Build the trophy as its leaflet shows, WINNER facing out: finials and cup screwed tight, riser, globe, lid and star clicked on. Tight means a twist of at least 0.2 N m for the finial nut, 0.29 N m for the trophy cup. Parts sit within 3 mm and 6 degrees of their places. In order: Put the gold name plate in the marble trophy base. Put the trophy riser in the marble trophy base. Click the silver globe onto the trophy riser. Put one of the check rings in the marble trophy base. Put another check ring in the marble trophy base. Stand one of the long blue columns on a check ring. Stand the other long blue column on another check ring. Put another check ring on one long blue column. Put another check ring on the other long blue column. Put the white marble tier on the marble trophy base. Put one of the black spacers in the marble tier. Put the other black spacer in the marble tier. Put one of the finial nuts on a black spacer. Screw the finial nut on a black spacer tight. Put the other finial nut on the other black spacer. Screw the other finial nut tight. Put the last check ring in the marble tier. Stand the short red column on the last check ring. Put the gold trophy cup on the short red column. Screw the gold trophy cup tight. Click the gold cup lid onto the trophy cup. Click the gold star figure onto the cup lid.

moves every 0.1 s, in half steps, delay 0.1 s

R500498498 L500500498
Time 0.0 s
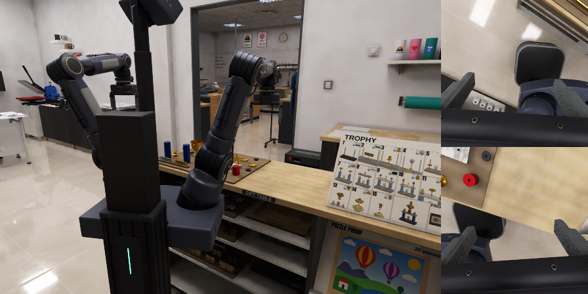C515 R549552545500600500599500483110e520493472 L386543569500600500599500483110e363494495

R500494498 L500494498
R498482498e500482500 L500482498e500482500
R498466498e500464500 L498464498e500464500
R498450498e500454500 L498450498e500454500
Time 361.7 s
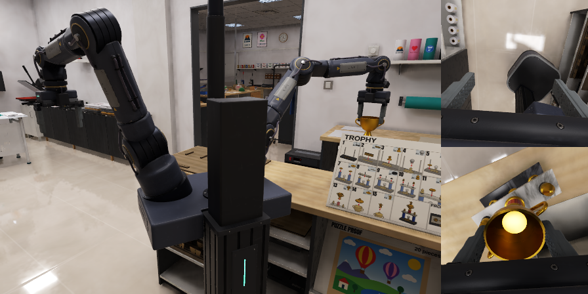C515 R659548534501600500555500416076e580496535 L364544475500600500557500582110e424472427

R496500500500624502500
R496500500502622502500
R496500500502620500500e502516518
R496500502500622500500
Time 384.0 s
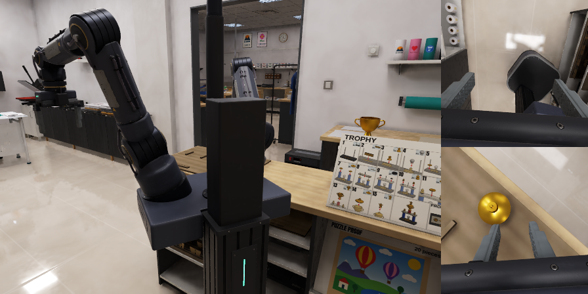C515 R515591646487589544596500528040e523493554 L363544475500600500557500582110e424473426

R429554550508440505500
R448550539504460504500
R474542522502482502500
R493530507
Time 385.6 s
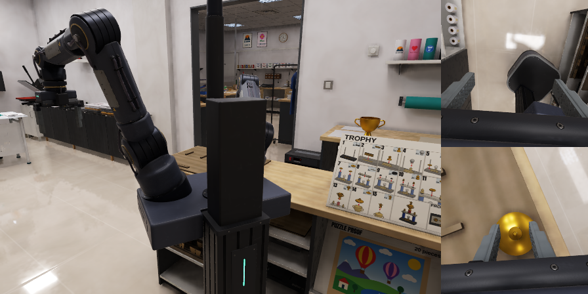C515 R501605656469586539578500562040e531511568 L363544475500600500557500582110e424473426

R502536498
R502542496498500502500
R502530498
R502518498500500500500
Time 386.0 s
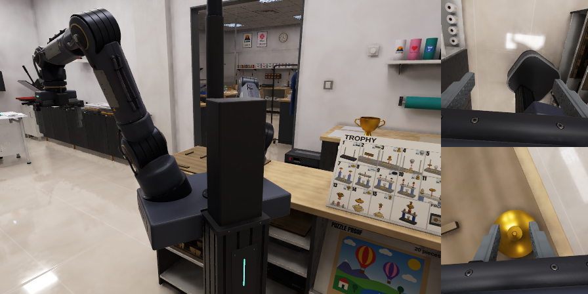C515 R502611655469587539578500562040e531514570 L363544475500600500557500582110e424473426

hold
hold
R500496498500500500460
hold
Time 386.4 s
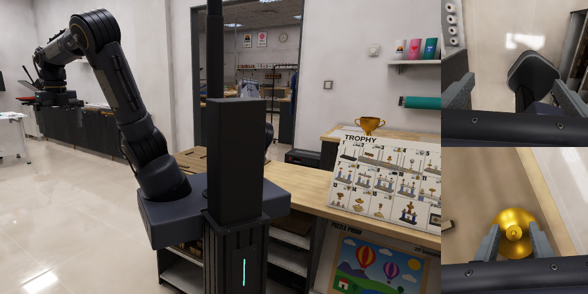C515 R502614655469587539578500562040e532516570 L363544475500600500557500582110e424473426

hold
hold
hold
hold
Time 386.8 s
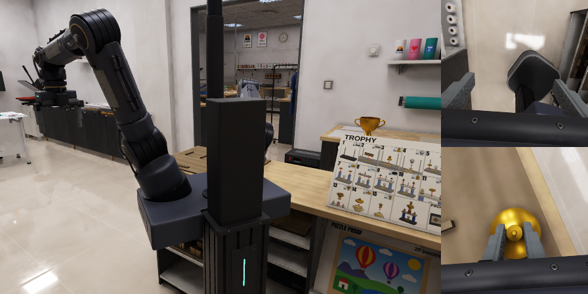C515 R502613655469587539578501562023e532516570 L363544475500600500557500582110e424473426

R500494498
R500474498e493486493
R502454496e491474487
R502448496
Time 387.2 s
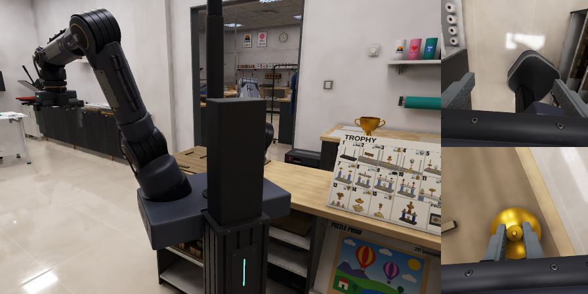C515 R502610655469587539578501562022e531515570 L363544475500600500557500582110e424473426

R502460496
R502474498
R502490500
hold
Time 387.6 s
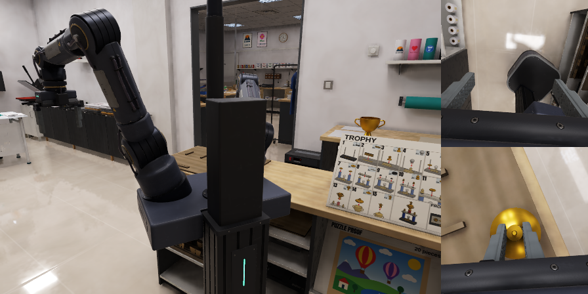C515 R502603655469587539578501562022e530510567 L363544475500600500557500582110e424473426

hold
R521480492
R543460486
R570446478500504500500
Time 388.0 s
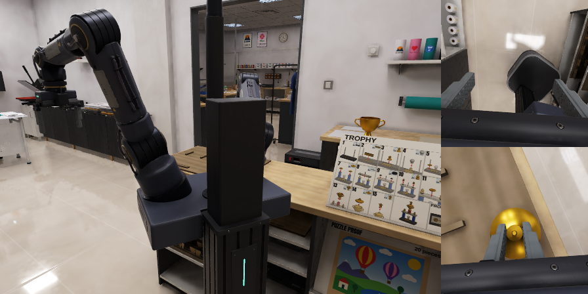C515 R504601655469587539578500562022e531509567 L363544475500600500557500582110e424473426

R589448472500508500500
R601450469500510500500
R603454467500508500500
R604454465500508500500
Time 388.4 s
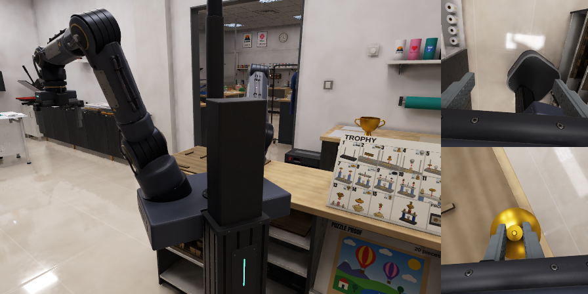C515 R523591649471587541582500558022e541499560 L364544475500600500557500582110e424473426

R608454466500510500500
R606454465500510500500
R602454465498508500500
R605454467498510500500
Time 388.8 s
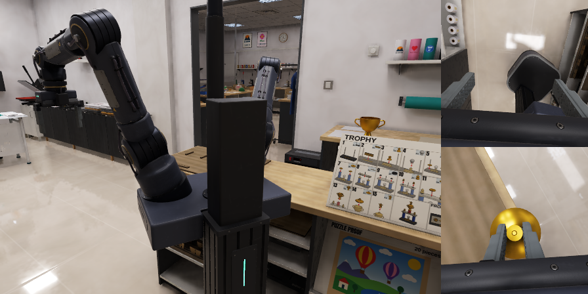C515 R544582643473586543585500552022e551492551 L364544475500600500557500582110e424473426

R605456467500510500500
R608458464500510500500
R606460457500508500500
R600460455500508500500
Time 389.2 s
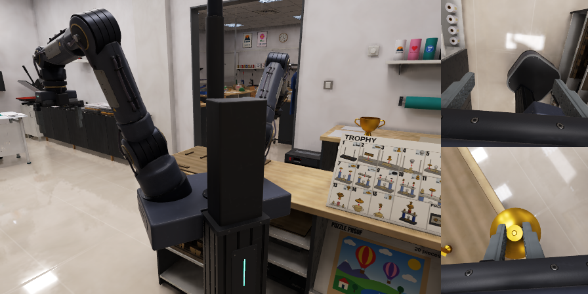C515 R566573636476587544588501547022e558488543 L364544475500600500557500582110e424473426

R601458451500510500500
R593460448500510500500
R591460444500510500500
R584458441500508500500
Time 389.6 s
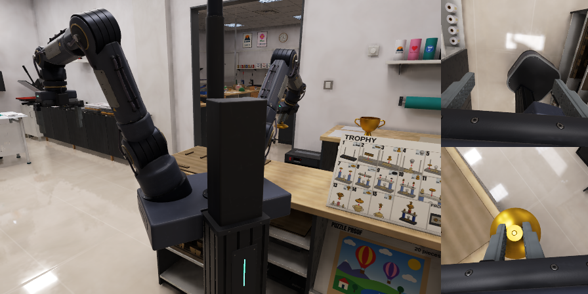C515 R586565626479587545591501541022e563485536 L364544475500600500557500582110e424473427

R586454436500510498500
R583456431500510500500
R585456425500510500500
R581456421500508500500
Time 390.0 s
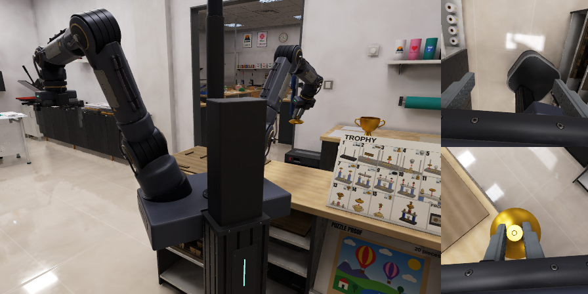C515 R604556612482587547594501534022e566482528 L364544475500600500557500582110e424473427

R578454417500508500500
R572454410500510500500
R564458409500510500500
R565456407500510500500
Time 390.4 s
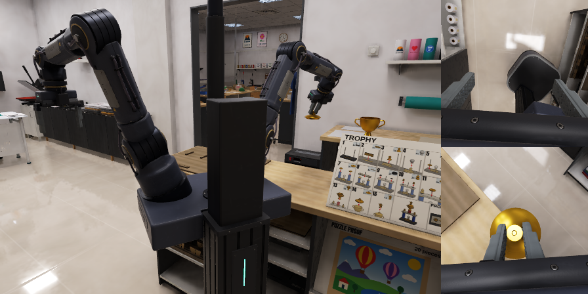C515 R620547595486587548596500528022e567480522 L364544475500600500557500582110e424473427

R564456409500508500500
R562460411498508500500
R559462407498510500500
R555464407500510500500
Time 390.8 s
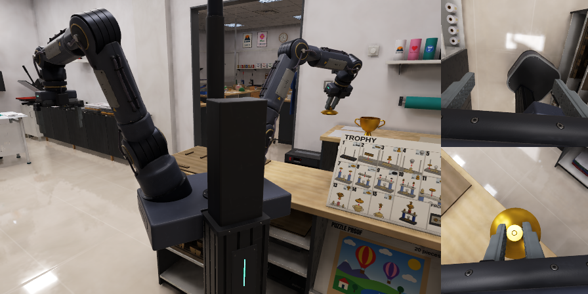C515 R633538577489587548598500522022e568479518 L364544475500600500557500582110e424473427

R555464405500510500500
R557470403500508500500
R559474401500508500500
R561478401500510500500
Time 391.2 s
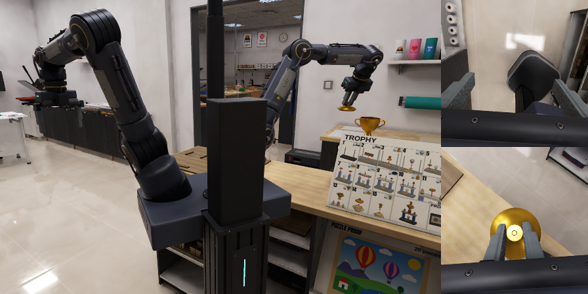C515 R645532557492587549599500515022e571480516 L364544475500600500557500582110e424473427

R557482405500510500500
R550500416
R538520439500504500500
R523534466500502500500
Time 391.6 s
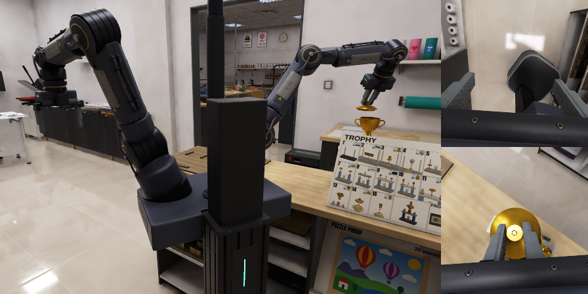C515 R656530539494587549599501510022e581486515 L364544475500600500557500582110e424473427

R509536487
R500522498
hold
R498498500
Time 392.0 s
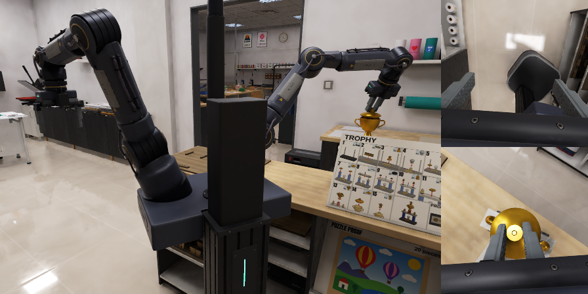C515 R658536536495587550600501509022e584488514 L364544475500600500557500582110e424473427

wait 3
R496498500
hold
hold
R498500500
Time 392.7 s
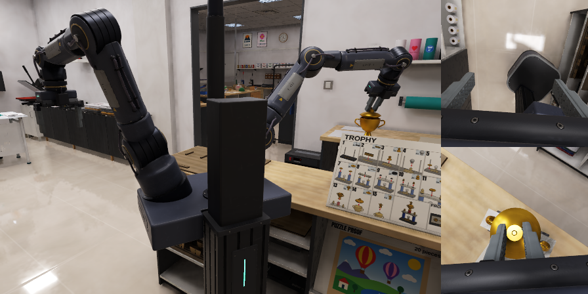C515 R658536536495587549600500509022e583488514 L364544475500600500557500582110e424473427

hold
hold
R498500498
R498504496
R501506494
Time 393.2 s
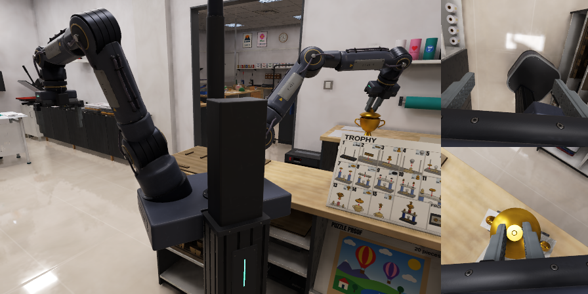C515 R658536536495587549600500509022e583488514 L364544475500600500557500582110e424473427

R500506496
R500506498
R498510498
R498516498
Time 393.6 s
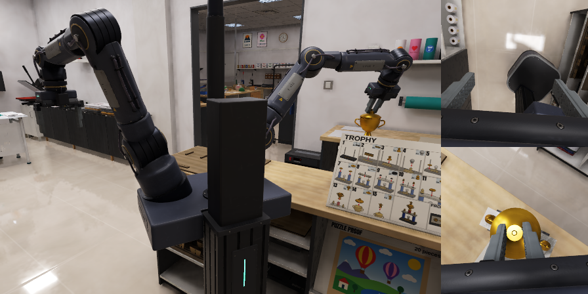C515 R658538536495587549600501509022e583488514 L364544475500600500557500582110e424473427

R498518498
R500520498
hold
R500510498
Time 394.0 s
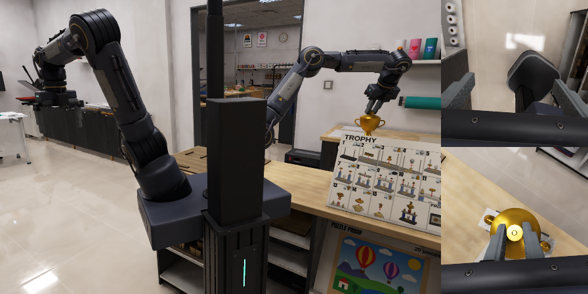C515 R658539536496586551600499510022e583488514 L363544475500600500557500582110e424473427

R500504500
R500502500
hold
hold
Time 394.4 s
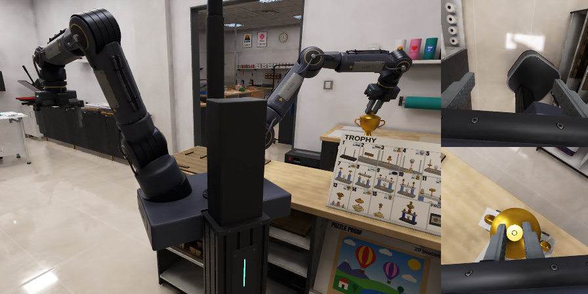C515 R658539536495587550600500510022e583488515 L364544475500600500557500582110e424473427

R500502498500500502509
hold
hold
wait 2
R498502498500502500509
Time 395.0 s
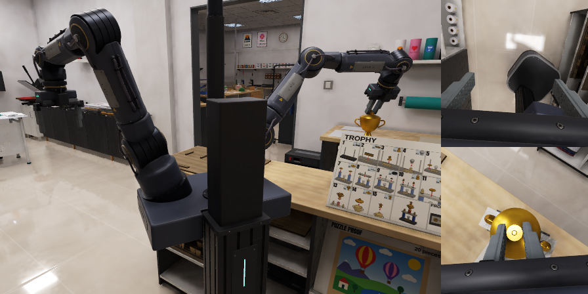C515 R658539536495587550600501510023e584488514 L364544475500600500557500582110e424473427

hold
hold
R498500500
R498498500
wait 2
R498496500500500500514
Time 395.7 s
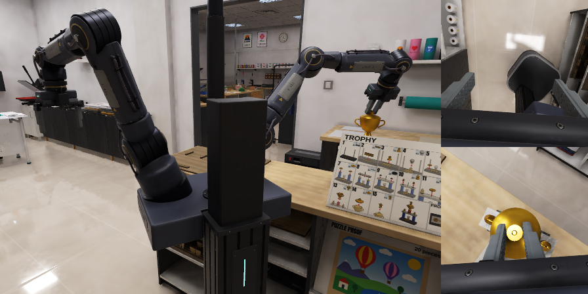C515 R658539536495587550600501509023e583488514 L364544475500600500557500582110e424473427

hold
hold
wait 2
R498500498
R500488498
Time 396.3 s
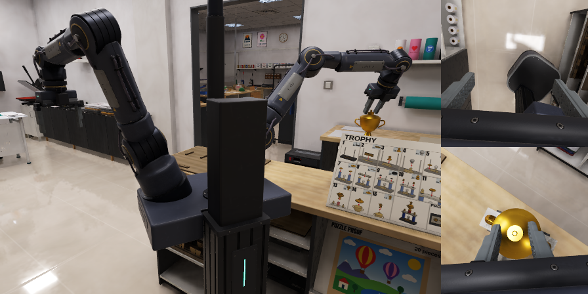C515 R658538536495587550600500509037e583488514 L364544475500600500557500582110e424473427

R500462500
R491448513500502500500
R475450534498506500500
R455470556496514500500
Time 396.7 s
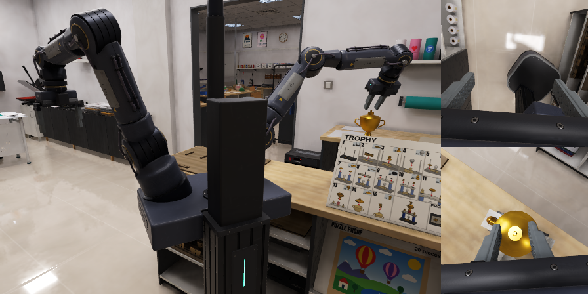C515 R658532536495587550600501509037e583487514 L364544475500600500557500582110e424473427

R441494573496524500500
R434514580494528499500
R434526584494530499500
R436534585494530501500
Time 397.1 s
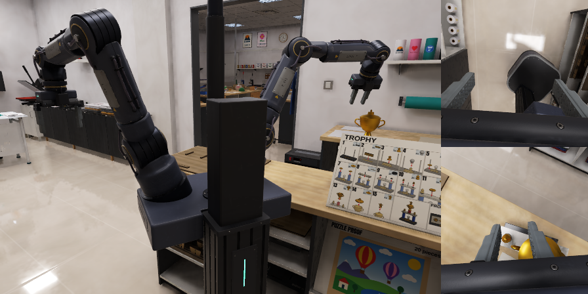C515 R647530551503588547600500494037e568478514 L364544475500600500557500582110e424473426

R436540583494532501500
R438540581494532501489
R438538581494530501500
R437538579494530503500
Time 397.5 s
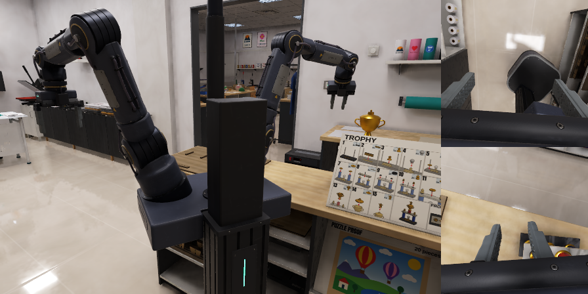C515 R634538568512590541596500472037e559473507 L364544475500600500557500582110e424473426

R431542574494532503500
R425546572494532503500
R424546567496532504500
R422546561496532504500
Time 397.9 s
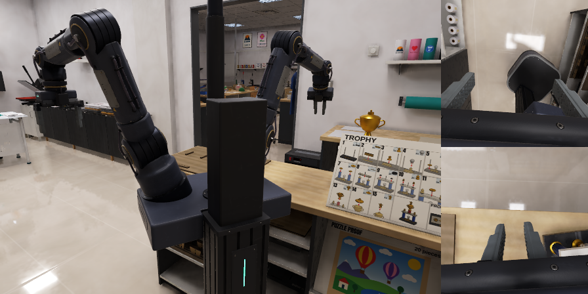C515 R618548586519593532586500449026e559473509 L364544475500600500557500582110e424473427

R423546551496532504500
R420546545496532504500
R412546536495532506500
R405548530495532506500
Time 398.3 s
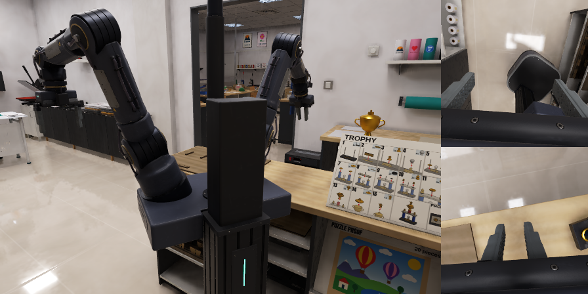C515 R601558597524594525573500431026e560475516 L364544475500600500557500582110e424473427

R402548523495532506500
R400548519497532506500
R400548513497532506500
R401550509497530506500
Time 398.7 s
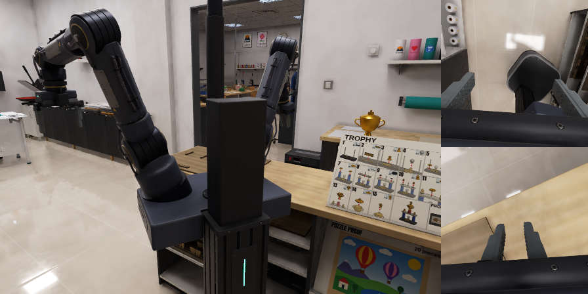C515 R583567601525595517558500418026e559477522 L364544475500600500557500582110e424473427

R397552507497530506500
R393552504497532508500
R394548500497532508500
R396548499499532508500
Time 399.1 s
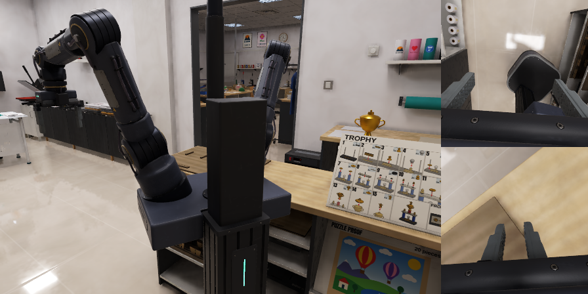C515 R562578603524597510538500408026e554479532 L363544475500600500557500582110e424473426

R398546501499532506500
R400544501499530506500
R395546503499530508500
R402550499499528508500
